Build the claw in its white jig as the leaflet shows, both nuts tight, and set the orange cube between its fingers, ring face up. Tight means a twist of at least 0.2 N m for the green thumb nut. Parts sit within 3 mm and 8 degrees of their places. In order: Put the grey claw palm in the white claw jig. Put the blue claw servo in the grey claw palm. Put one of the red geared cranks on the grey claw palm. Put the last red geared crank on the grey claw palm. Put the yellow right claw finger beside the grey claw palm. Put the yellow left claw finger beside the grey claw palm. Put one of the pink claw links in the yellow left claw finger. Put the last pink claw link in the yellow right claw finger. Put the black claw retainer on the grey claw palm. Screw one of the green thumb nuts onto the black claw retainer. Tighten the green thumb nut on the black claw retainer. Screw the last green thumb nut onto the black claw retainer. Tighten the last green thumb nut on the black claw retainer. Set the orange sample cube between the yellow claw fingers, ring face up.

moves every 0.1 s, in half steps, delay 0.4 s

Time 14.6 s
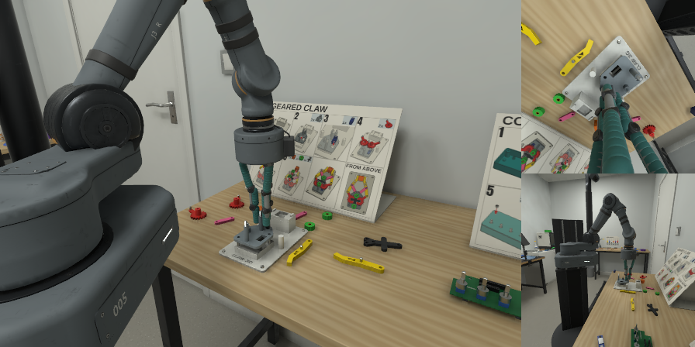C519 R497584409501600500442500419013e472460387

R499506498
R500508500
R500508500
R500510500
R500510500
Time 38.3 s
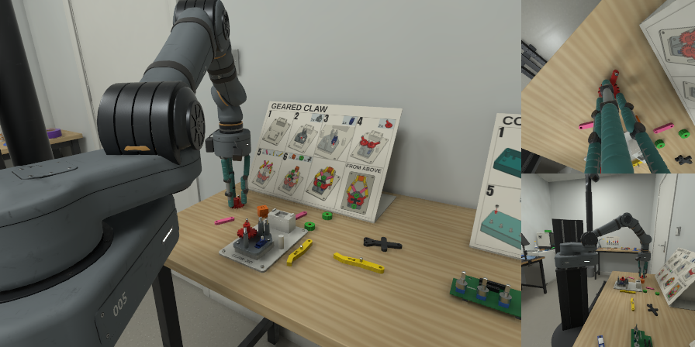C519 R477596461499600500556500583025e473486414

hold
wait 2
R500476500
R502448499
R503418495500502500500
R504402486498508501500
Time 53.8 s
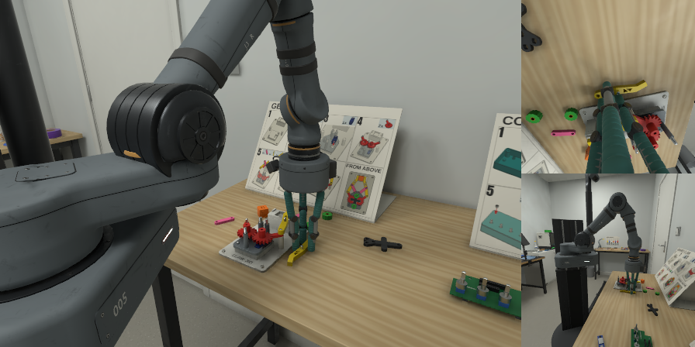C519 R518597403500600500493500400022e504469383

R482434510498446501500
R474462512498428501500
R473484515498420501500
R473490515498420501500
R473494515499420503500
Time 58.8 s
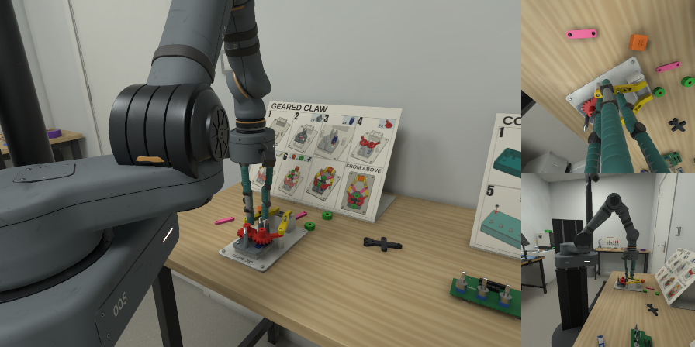C519 R492584417499600499541501591031e484463383

R447510552499584498500
R449530550500584500500
R449546545501582502500
R456548541503570501500
R464542532502556499500
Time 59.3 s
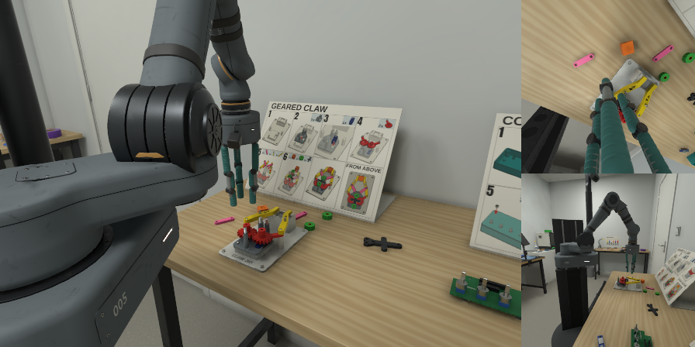C519 R482579427501600499583500555037e477462387

R476530522502540499500
R486520515502526499500
R494510506503514501500
hold
hold
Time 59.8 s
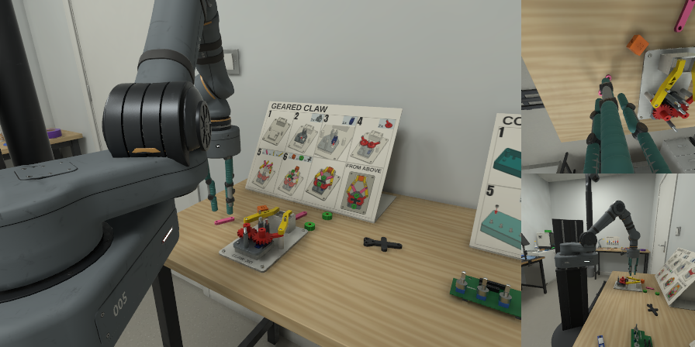C519 R471590437500600499600500500037e470469400

R500500500500498500500
hold
hold
R500508500
R500516500
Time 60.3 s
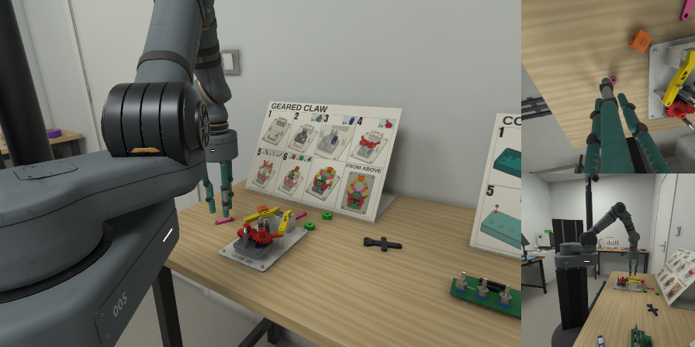C519 R470591437500600500600500494037e469470401

R500522500
R503522501
R502518499
R503512501
R500508500
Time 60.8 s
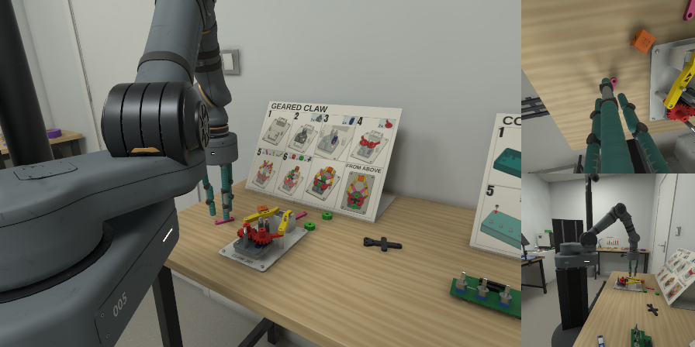C519 R470594438500600500600500494037e470472403

R500506500500500500473
hold
hold
hold
hold
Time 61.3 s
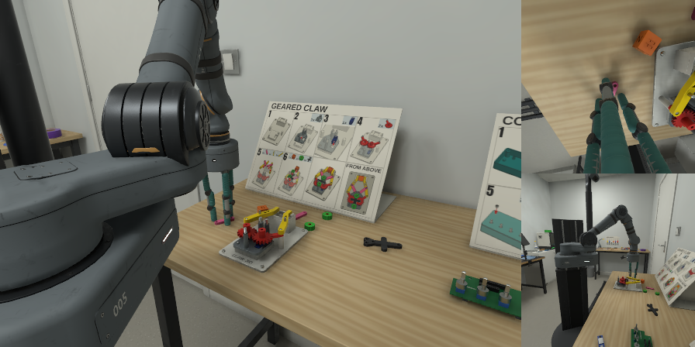C519 R471597438500600500600500494037e470474404

hold
hold
hold
R500478500
R501454497500496500500
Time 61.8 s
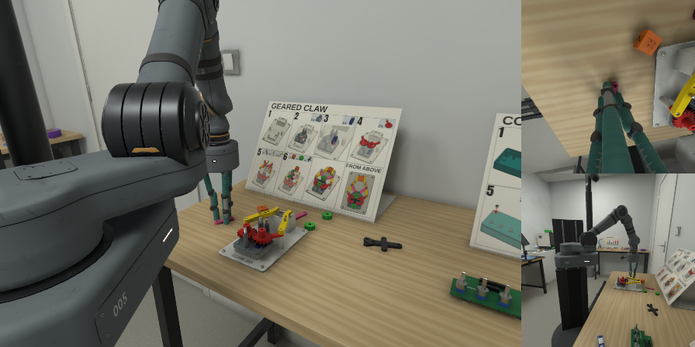C519 R471597438500600500600500494021e470474405

R512436486498482501500
R526432475498464501500
R539450465498446501500
R547474456498434501500
R550486453500428500500
R550486453500428500500
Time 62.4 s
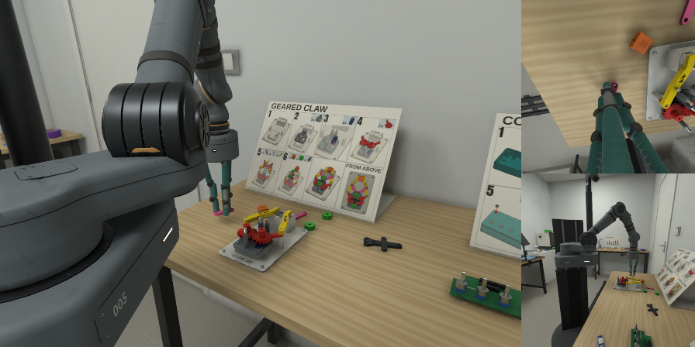C519 R472587436500600500600500504021e471466396

R550486453499428498500
R548488453497430499500
R542492461498440501500
R533496471500452500500
R521502481499468498500
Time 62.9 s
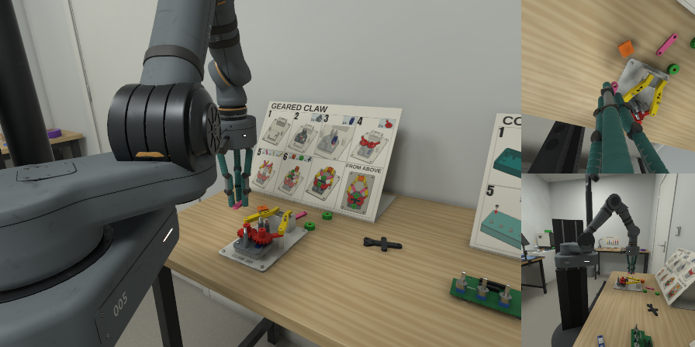C519 R485580424500600500579500561021e480461384

R509508489499484498500
R503508495498494501500
hold
R503500501500500500500
R500500500
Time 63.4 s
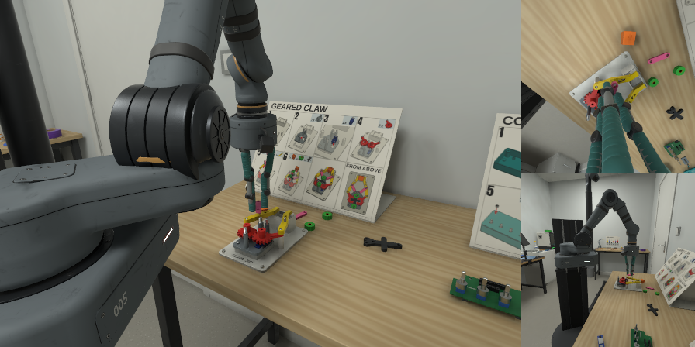C519 R494579416500600500545500589021e485460378

hold
R500502500
R500504500502498499500
R500504500
R500504500
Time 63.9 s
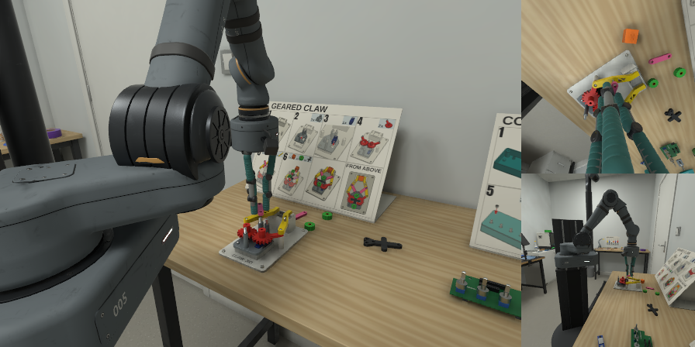C519 R494580416500600500544501590021e485461379

R500508500
R500510500
R500512500
R500512500
R500510500
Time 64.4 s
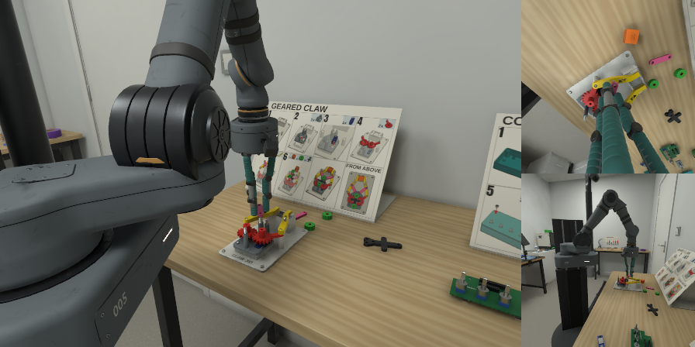C519 R494580415500600500543500590021e485461379

R500510500
R500506500500502500500
hold
R502500499500500500500
hold
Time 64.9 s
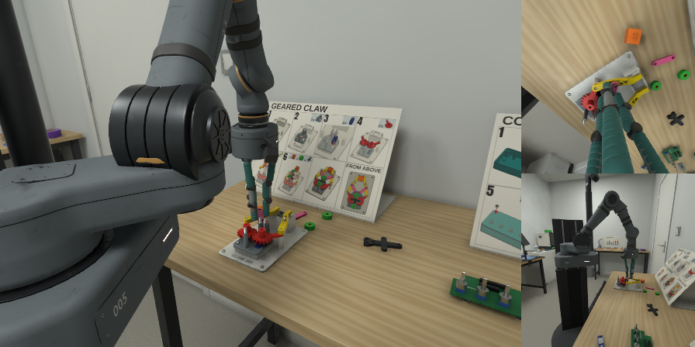C519 R494584416500600500543500590021e486463381

R500500500
hold
R500500500500500500510
hold
hold
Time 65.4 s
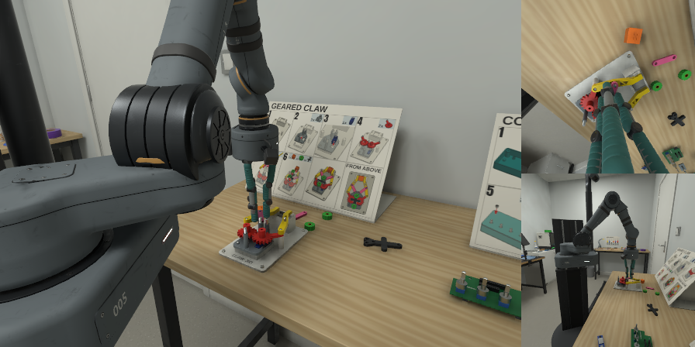C519 R494584415500600500544500590021e486463381

hold
R501496502
R501478502500506500500
R506460506500514500500
R520460517500542500500
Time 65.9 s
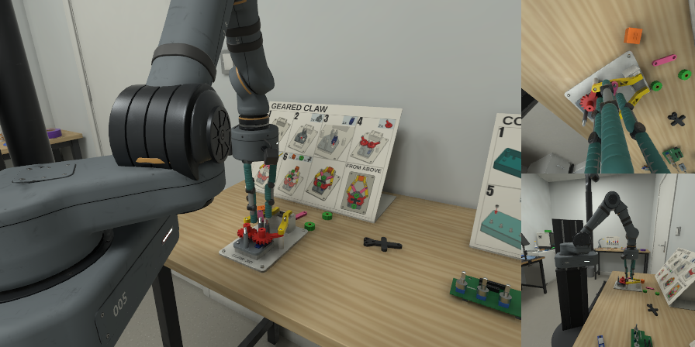C519 R494584415500600500544500590031e486463381

R532474528498570501504
R541486535498582501500
R541494535500584500504
R540496534500584500500
R540496534500584500500
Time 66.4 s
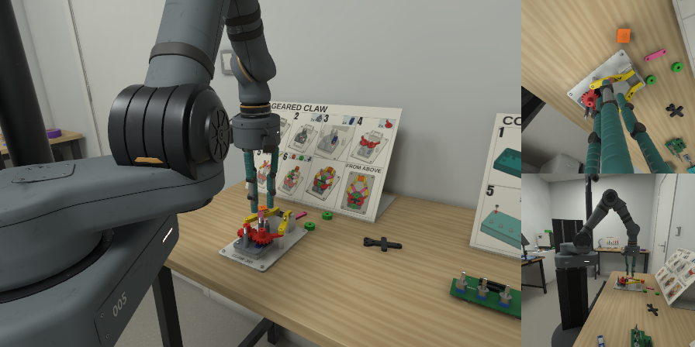C519 R497577418500600500562500578031e486461379

R539500536501584497500
R539502536501584497500
R540504534502584499500
R540508534500584500500
R540518534500584500500
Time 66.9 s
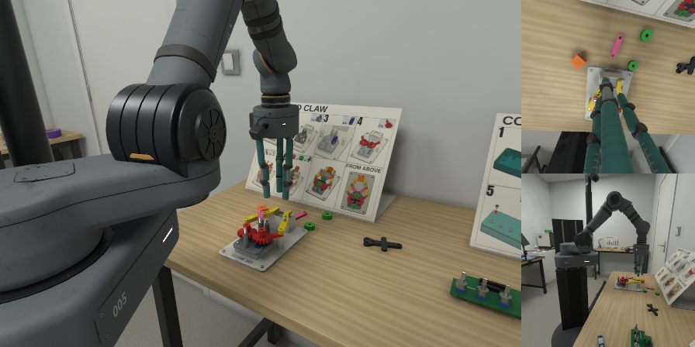C519 R508575427499600499599501511035e491465386

R536530535501580497500
R526550523501554497500
R514562512501528497500
R506554505502510499500
R501536502
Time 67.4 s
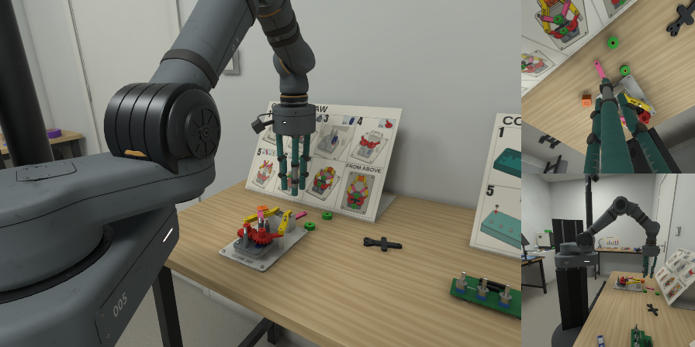C519 R518578437499600499578500437035e496473394

R499518498
hold
hold
hold
R500508500
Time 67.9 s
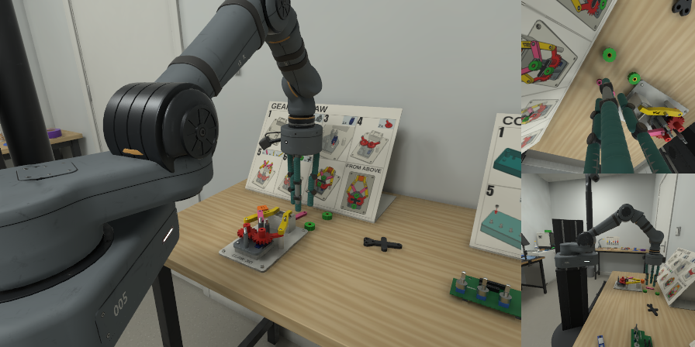C519 R521591439499600499563500423035e499480398

R500516500
R501522502
R501524502
R501520502499498498500
R498512501
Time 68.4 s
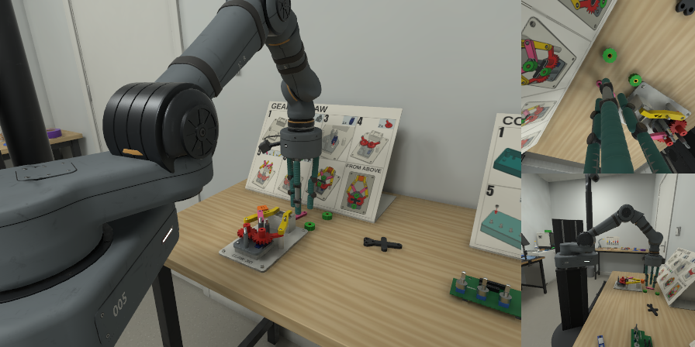C519 R521593439499600500564500423035e500481399

R498506501
R500504500500500500474
hold
hold
R500500500
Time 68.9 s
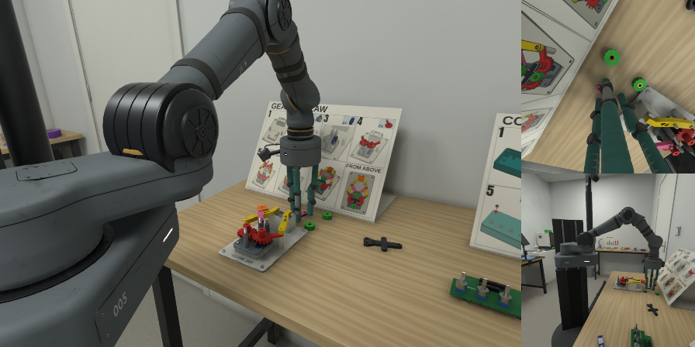C519 R521597439500600499564499424035e500484400

hold
hold
hold
hold
R500478500
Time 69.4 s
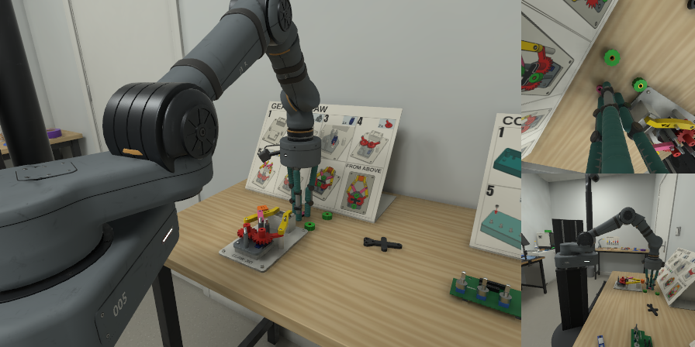C519 R521597439500600499564499423021e500484400

R499456496
R490434482500506500500
R480430462500514500500
R466446439500524500500e472430452
R457470417499532503500e472436450
R451482411497536503500e473444448
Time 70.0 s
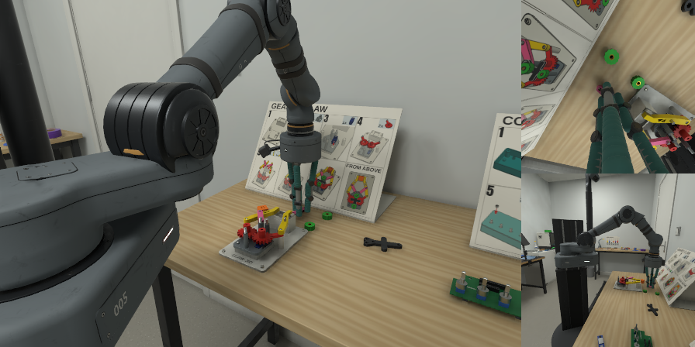C519 R520591439500600500564499423021e498478397

R451484413496534501500
R459486425498530501500
R468492439499524503500
R480502462497514503500
R490510480496508501500
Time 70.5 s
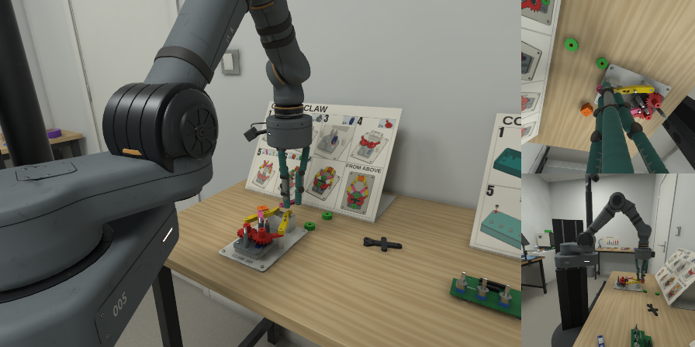C519 R510580420501600500542500409021e490461383

R496508493498504501500
hold
hold
hold
hold
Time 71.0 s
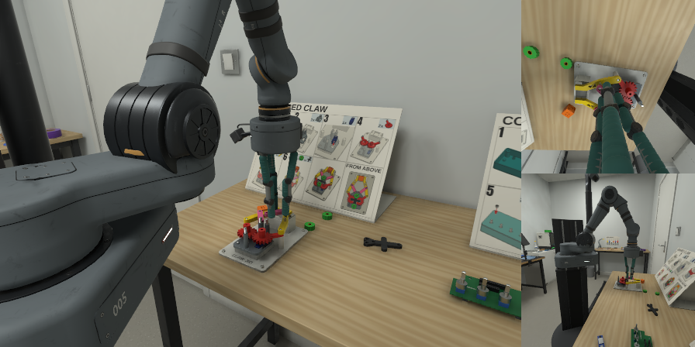C519 R504579408500600499527499404021e488458378

R501502502
R501504502
R500506500
R500506500
R500508500
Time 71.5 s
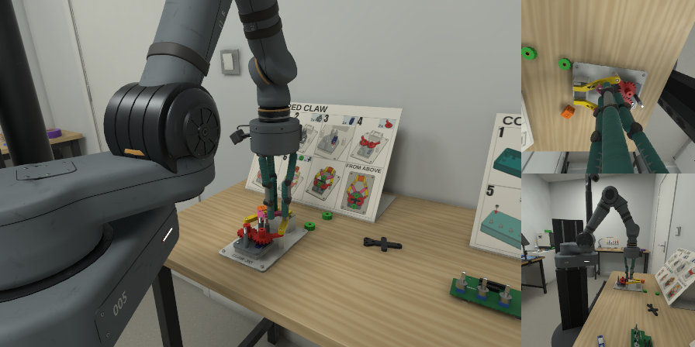C519 R504580408500600499527499404021e488458378

R500510500
R500510500
R500510500
R500510500500502500500
R500510500
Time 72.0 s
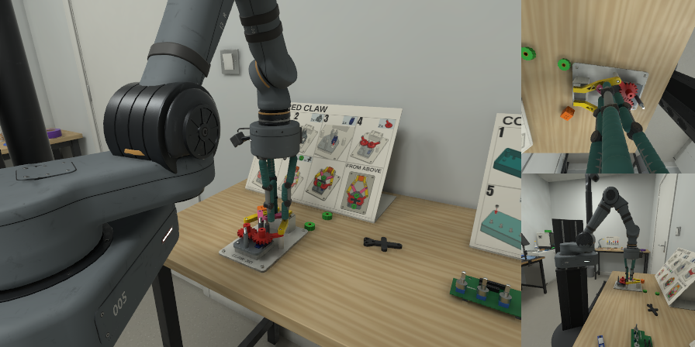C519 R504582408500600499527499404021e489459379

R500506500500502500500
hold
R500500500
hold
hold
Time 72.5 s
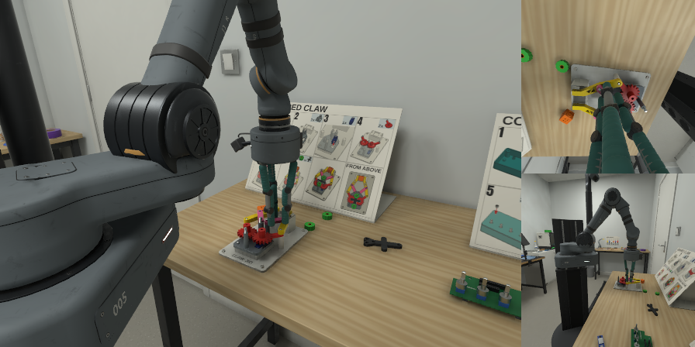C519 R504584408500600499526499403021e490460381

hold
hold
hold
R500500500500500500510
hold
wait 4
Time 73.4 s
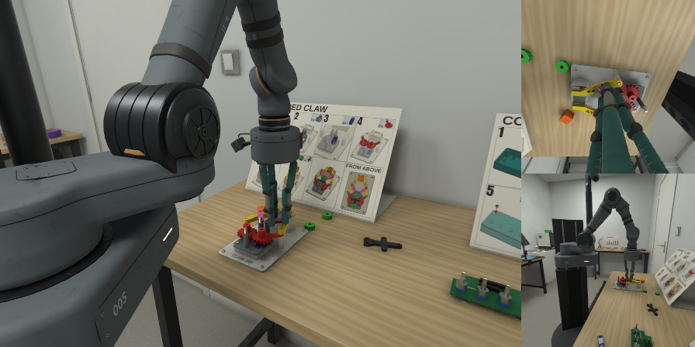C519 R504584408500600499526499403025e490460381

R502492499500498500500
R508474498500496500500
R527464498500486500519
R565472494500466500500
R598486492500452500534
R613496492500446500500
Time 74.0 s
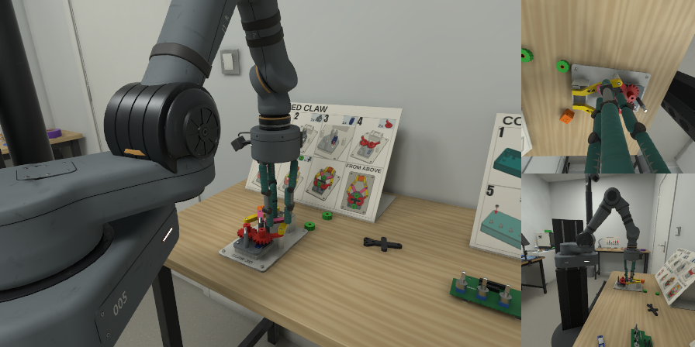C519 R505581408500600499527499404031e489459379

R611504492500444500528
R604518492500446500500
R603534493502446499500
R603544493501448497500
R594544493501452497500
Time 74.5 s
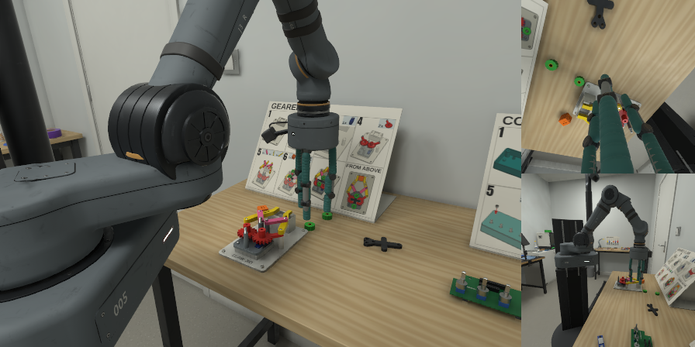C519 R529578407499600499564500423060e502463374

R578538494501460497500
R560530496501470497500
R539520498501480497500
R525510499501488497500
R511504501501494497500
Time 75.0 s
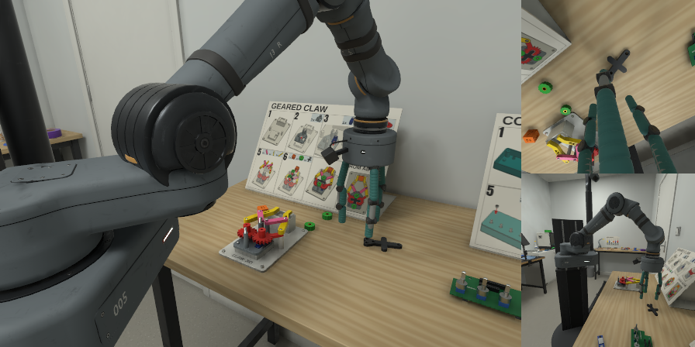C519 R552587405499600499590501456070e517475374

hold
hold
R500500500
R500502500
R500510500
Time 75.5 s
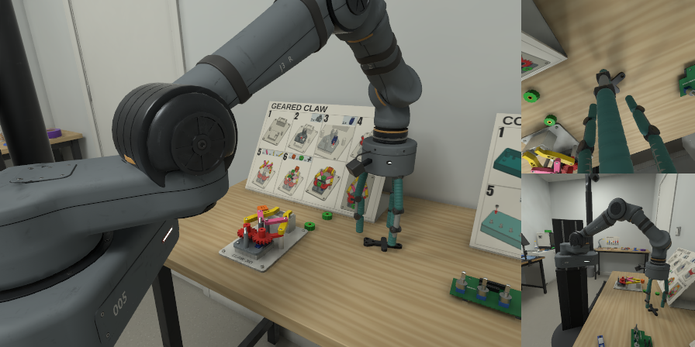C519 R560591404500600500595500469070e524482373

R499518503
R499522503
R499520503
R500516500
R500510500
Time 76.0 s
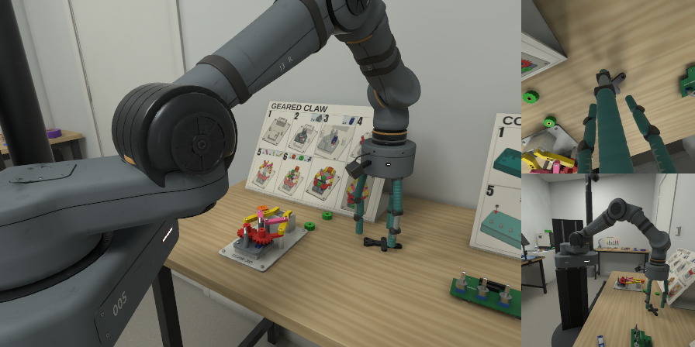C519 R560593404500600500595500469070e524483374

R500508500
R500504500500500500474
R500502500
hold
hold
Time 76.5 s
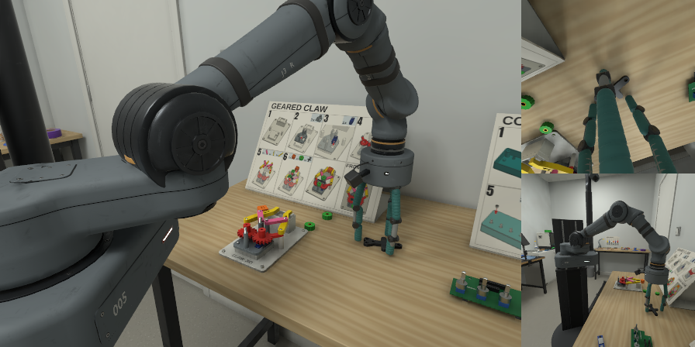C519 R560597405500600500595500469070e525485375

hold
hold
hold
hold
R500476500
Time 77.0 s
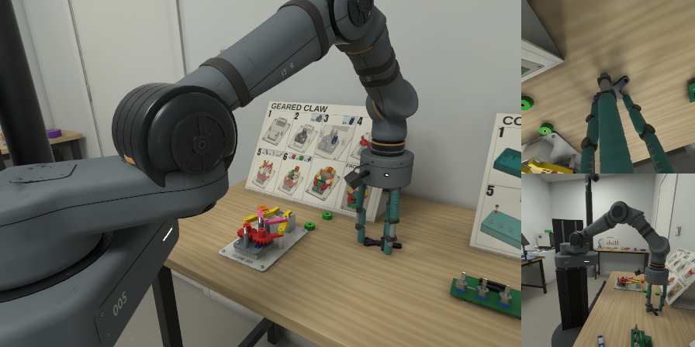C519 R560597405500600500595500469057e525486375

R496450499500504500500
R477428499500518500500
R456424499500534500500
R429444501499556503500
R408474500499572503500
R401490500499578503500
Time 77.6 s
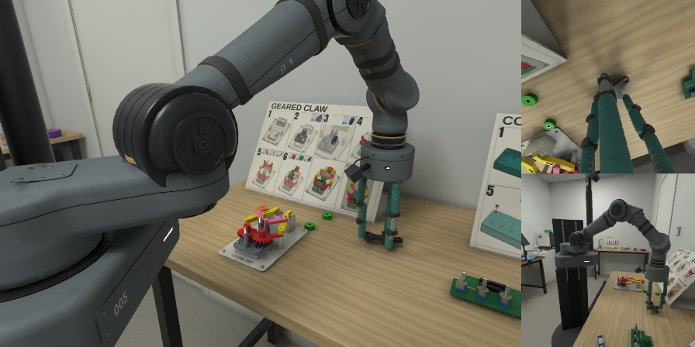C519 R559590404500600500594500466056e522479373

R401492500499578503500
R401492500499580503500
R401492500499580503500
R399492500501580502500
R401492500500580500500
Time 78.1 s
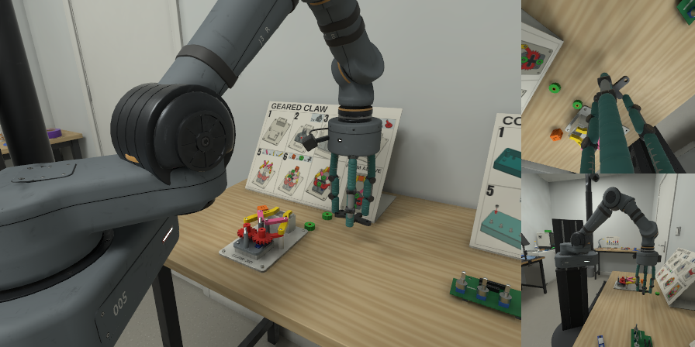C519 R538580404501600500559500420056e506465372

R401490500498580501500
R403490499499578503500
R420494498499566503500
R437498499501554502500
R460506500501536502500
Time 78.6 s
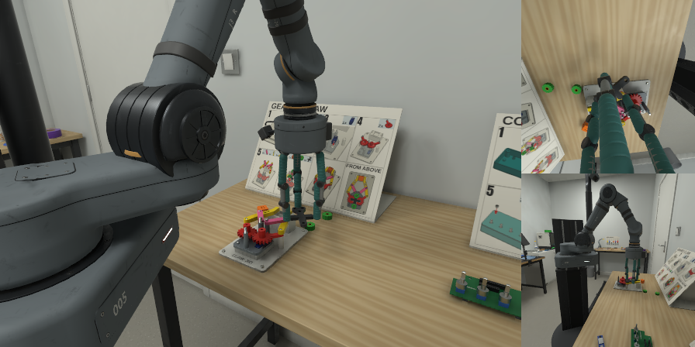C519 R514578404501600500497500400056e493457373

R477510499501520502500
R491508499
R498502501500502500500
hold
hold
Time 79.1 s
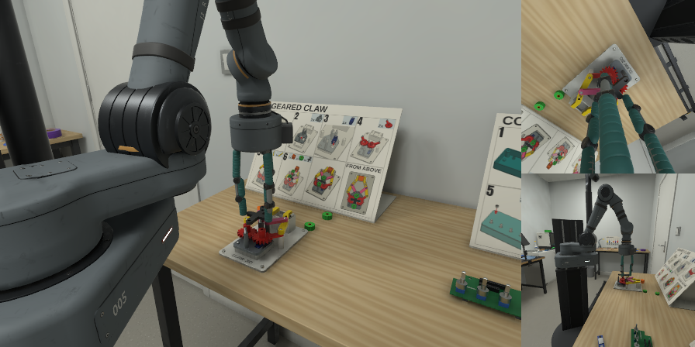C519 R494577404500600500443500418056e480453375

hold
R501504502
R501506502498500501500
R501506502
R500504500
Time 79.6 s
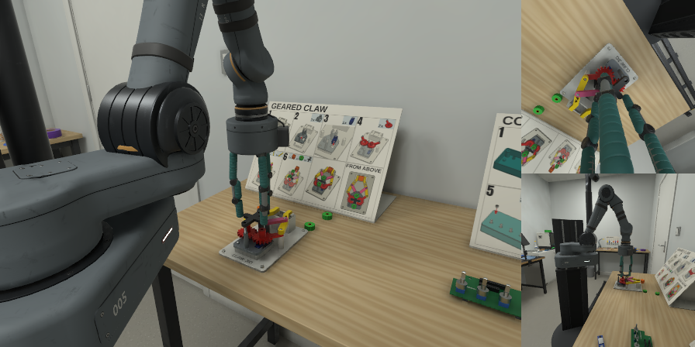C519 R493577404500600500442500419056e480453376

R500506500
R500510500
R500512500
R500510500
R500510500
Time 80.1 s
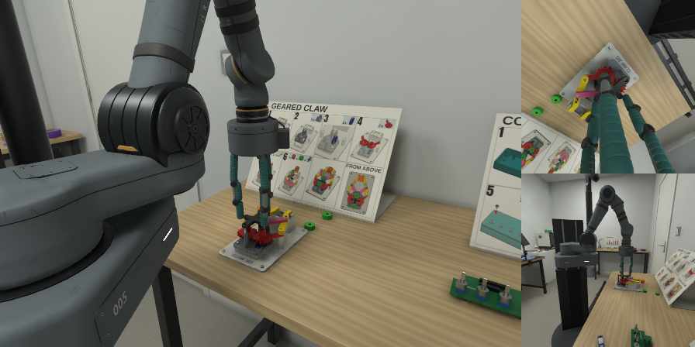C519 R493579404500600499442499419056e481454377

R500510500
R500506500
hold
R500500500
hold
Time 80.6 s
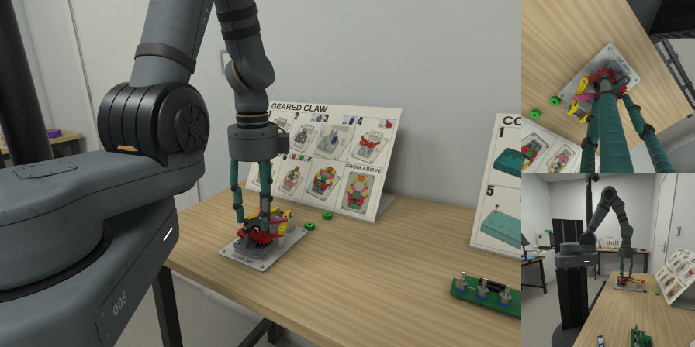C519 R493582404500600499442499419056e482456380

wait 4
R500500500500500500510
hold
hold
hold
R502488499500498500500
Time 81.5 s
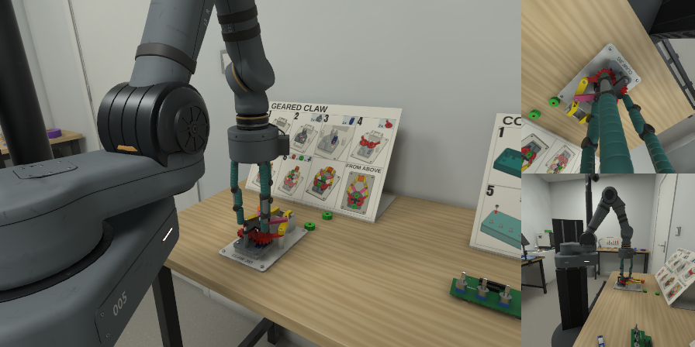C519 R493582404500600499442499419059e482456380

R505468503500492500500
R516460510500474500487
R532470521500446500500
R544484528500426500479
R548492531500420500500
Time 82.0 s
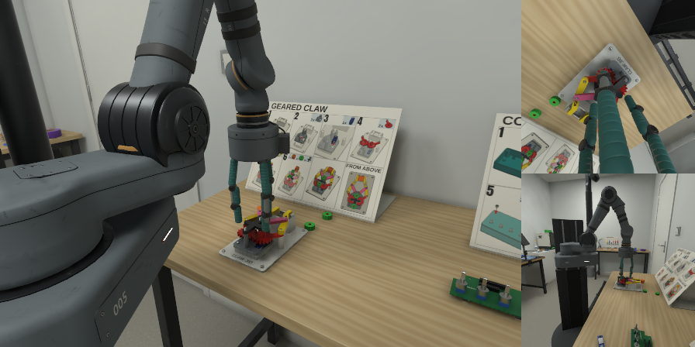C519 R494579405500600499444499417067e481454377

R548494531500420500486
R547494529500420500500
R548498531501418502493
R549502531500418500500
R548504531502418499500
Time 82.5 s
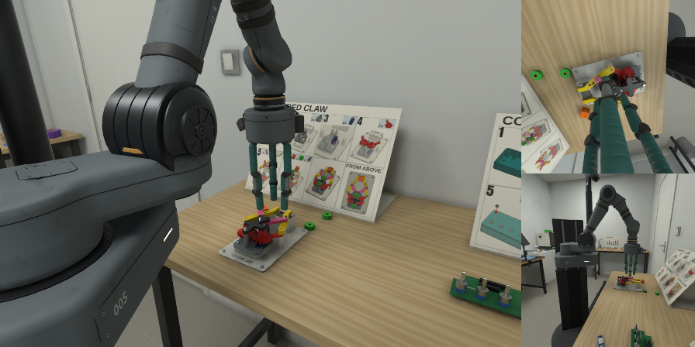C519 R505574412500600499504499400040e486456377

R545506530502420499500
R547518529502420499500
R547536529502422499500
R537552524500440500500
R519562513502468499500
